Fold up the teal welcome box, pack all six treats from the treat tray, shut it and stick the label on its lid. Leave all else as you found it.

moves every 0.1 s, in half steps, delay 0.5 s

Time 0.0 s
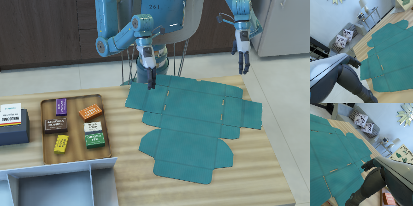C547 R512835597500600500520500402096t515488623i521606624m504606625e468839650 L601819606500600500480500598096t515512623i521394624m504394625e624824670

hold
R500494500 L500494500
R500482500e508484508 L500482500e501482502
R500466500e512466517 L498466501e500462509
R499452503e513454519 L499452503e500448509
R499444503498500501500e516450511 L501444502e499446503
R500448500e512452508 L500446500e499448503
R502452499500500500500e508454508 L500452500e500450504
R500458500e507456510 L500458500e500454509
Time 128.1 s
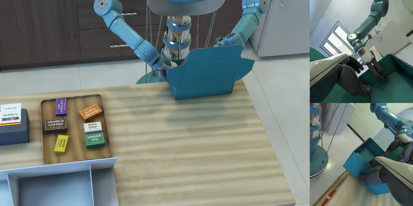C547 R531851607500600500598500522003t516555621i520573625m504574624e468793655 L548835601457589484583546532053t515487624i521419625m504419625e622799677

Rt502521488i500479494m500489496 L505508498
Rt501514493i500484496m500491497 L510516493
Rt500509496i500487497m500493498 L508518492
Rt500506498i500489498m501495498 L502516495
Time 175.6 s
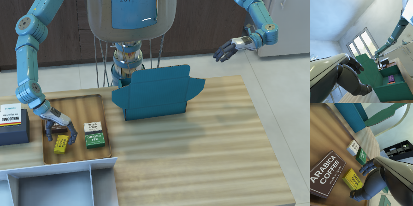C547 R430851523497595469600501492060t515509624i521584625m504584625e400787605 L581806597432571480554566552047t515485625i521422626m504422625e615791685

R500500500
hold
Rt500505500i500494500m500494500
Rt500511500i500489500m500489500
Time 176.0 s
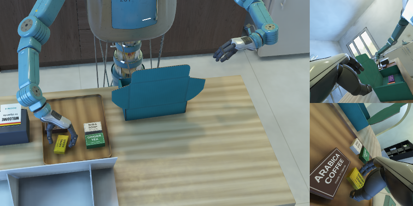C547 R430853523497595469600501492060t515509624i521584625m504584625e401788605 L581806597432571480554566552047t515485625i521422626m504422625e615791685

Rt500512500i500488500m500488500
Rt500511500i500488500m500488500
Rt500510500i500488500m500488500
Rt501506499i499496499m500498499
Rt502523494i499488496m500495497
Rt504539486i499479492m500490495
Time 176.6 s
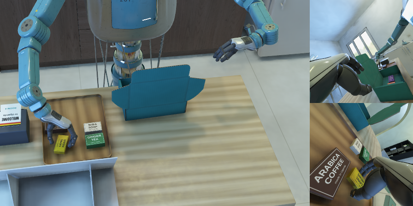C547 R430853523497595469600501492041t515518625i521574625m504574625e401788605 L581806597432571480554566552047t515485625i521422626m504422625e615791685

Rt504541484i499475491m500487495
Rt505542482i499471489m500483494
Rt505541483
Rm501483494
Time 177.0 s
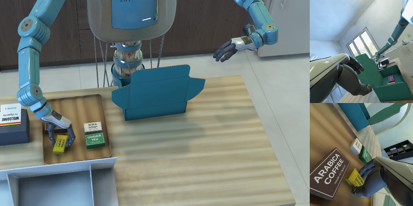C547 R430853523497595469600501492036t515519625i521570626m504570626e401788605 L581806597432571480554566552047t515485625i521422626m504422625e615791685

hold
R500492500
R503454501e471480504
R503412503e453464508
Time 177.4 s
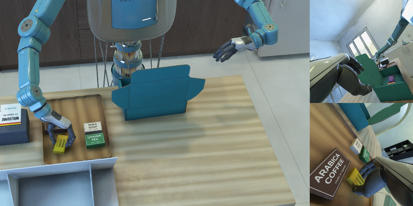C547 R430853523497595469600501491033t515522624i522570625m504571625e401788605 L581806597432571480554566552047t515485625i521422626m504422625e615791685

R511394515500506500500
R522402530500514500500
R540428552500526500500
R556456572502534499500
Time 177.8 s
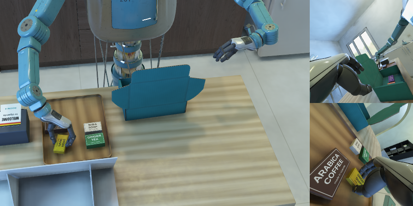C547 R431847523497595469600501491033t515522624i522570625m504571625e398787605 L581806597432571480554566552047t515485625i521422626m504422625e615791685

R567482582501538497500
R572496584501540497500
R576500584501542497500
R576498584501542497500
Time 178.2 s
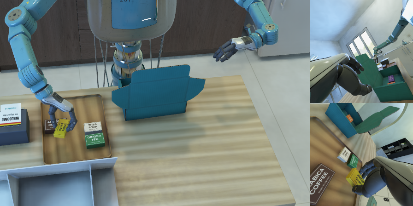C547 R435830529492595469598502481033t515522624i522570625m504571625e386780610 L581806597432571480554566552047t515485625i521422626m504422625e615791685

R577500580501542497500
R578502573499544498500
R584502568500544500500
R591502563500544500500
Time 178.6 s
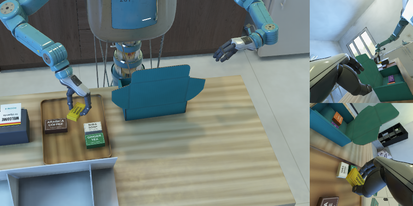C547 R451828549484595474587501451033t515522624i522570625m504571625e380779616 L581806597432571480554566552047t515485625i521422626m504422625e615791685

R598502555500544500500
R604502548500544500500
R605500541500544500500e651536475
R604500537501542502500e649522487
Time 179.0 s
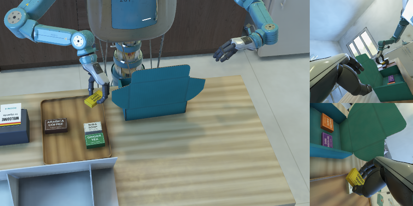C547 R466828563478595479570501429033t515522625i522570625m504571625e390790613 L581806597432571480554566552047t515485625i521422626m504422625e615791685

R595512533501538502500e637516503
R582524527500532500500e611514515
R549520518498520501500
hold
